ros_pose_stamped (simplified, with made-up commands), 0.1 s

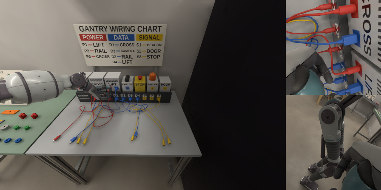R -24 -470 12, -4 0 -100, 2 100 0, 12, tips 24 36 133, 26 81 136, 8 54 93. L 840 242 150, 40 -89 -22, 0 -24 97, 12, tips 24 -36 133, 26 -83 136, 8 -54 93. Base. Head 0 37. Camera 203 1 606, 80 0 -60, 0 -100 0
right_pose: {position: {x: -0.0239, y: -0.4704, z: 0.0125}, orientation: {x: -0.009, y: -1.000, z: -0.001, w: 0.018}}
right_gripper: {position: 0.0116}
right_thumb: {thumb_x: 0.0242, thumb_y: 0.0357, thumb_z: 0.1333}
right_index: {index_x: 0.0260, index_y: 0.0810, index_z: 0.1355}
right_middle: {middle_x: 0.0083, middle_y: 0.0545, middle_z: 0.0929}
left_pose: {position: {x: 0.8404, y: 0.2417, z: 0.1502}, orientation: {x: 0.770, y: 0.126, z: 0.163, w: 0.604}}
left_gripper: {position: 0.0122}
left_thumb: {thumb_x: 0.0239, thumb_y: -0.0360, thumb_z: 0.1333}
left_index: {index_x: 0.0255, index_y: -0.0827, index_z: 0.1356}
left_middle: {middle_x: 0.0082, middle_y: -0.0544, middle_z: 0.0928}
base: {forward: 0.0000, left: 0.0000, turn_left: 0.000}
head: {pan: 0.000, tilt: 0.647}

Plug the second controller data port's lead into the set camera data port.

right_pose: {position: {x: -0.0238, y: -0.4710, z: 0.0120}, orientation: {x: -0.009, y: -1.000, z: -0.001, w: 0.019}}
right_gripper: {position: 0.0114}
right_thumb: {thumb_x: 0.0239, thumb_y: 0.0351, thumb_z: 0.1333}
right_index: {index_x: 0.0260, index_y: 0.0804, index_z: 0.1354}
right_middle: {middle_x: 0.0080, middle_y: 0.0546, middle_z: 0.0926}
left_pose: {position: {x: 0.8164, y: 0.2432, z: 0.1582}, orientation: {x: 0.840, y: 0.104, z: 0.178, w: 0.502}}
left_gripper: {position: 0.0093}
left_thumb: {thumb_x: 0.0239, thumb_y: -0.0340, thumb_z: 0.1333}
left_index: {index_x: 0.0255, index_y: -0.0817, index_z: 0.1356}
left_middle: {middle_x: 0.0092, middle_y: -0.0544, middle_z: 0.0928}
base: {forward: 0.0001, left: -0.0001, turn_left: 0.000}
head: {pan: -0.003, tilt: 0.647}
